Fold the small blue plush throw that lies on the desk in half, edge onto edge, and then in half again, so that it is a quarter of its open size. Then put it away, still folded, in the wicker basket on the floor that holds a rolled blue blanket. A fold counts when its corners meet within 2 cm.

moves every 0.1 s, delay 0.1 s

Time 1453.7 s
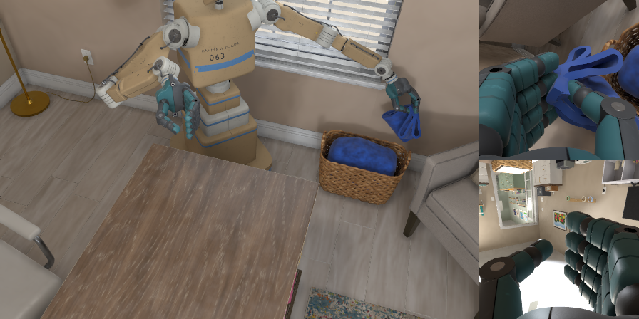C547 R457753517529514405596500530017t500477680i543520684m514520684r486520684l457520684e375790608 L722887695562570465423563490003t500519679i543489683m514489683r486489683l457489683e608815752

hold
hold
hold
hold
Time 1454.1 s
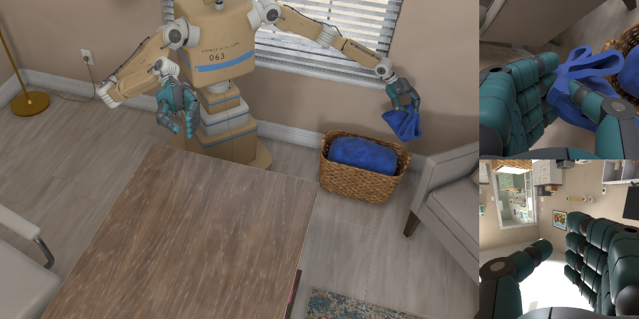C547 R457753517529514405596500530017t500477680i543520684m514520684r486520684l457520684e375790608 L722887695562570465423563490003t500519679i543489683m514489683r486489683l457489683e608815752

hold
hold
L494503503502503501500
L490509504503505501500
L488513505503506501500
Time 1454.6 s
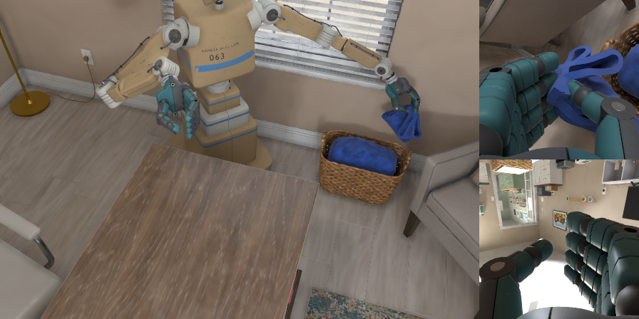C547 R457753517529514405596500530017t500477680i543520684m514520684r486520684l457520684e375790608 L720889696560572465422562493003t500519679i543489683m514489683r486489683l457489683e608815752

L488513504504506501500
L488512505504505501500
L488512504503505501500
L489512503503506500500
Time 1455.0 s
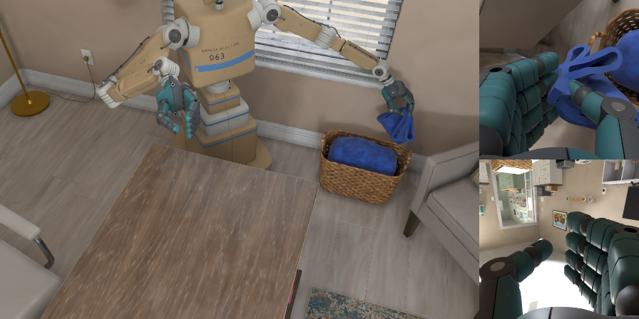C547 R457753517529514405596500530017t500477680i543520684m514520684r486520684l457520684e375790608 L716896698557574464421561502003t500519679i543489683m514489683r486489683l457489683e606818753

L489513503503505500500
L489514503503504500500
L489514503502504500500
L489513502502502500500
